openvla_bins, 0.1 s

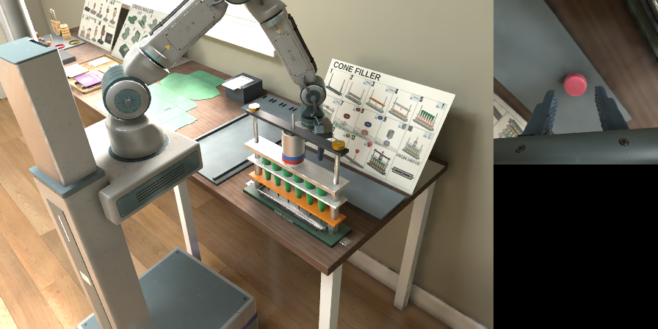R 197 -22 1319, 7 81 58, -98 16 -11, 44. Base. Camera 832, -7 -81 -58

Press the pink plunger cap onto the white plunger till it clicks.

129 135 134 128 128 128 102 128 128 128
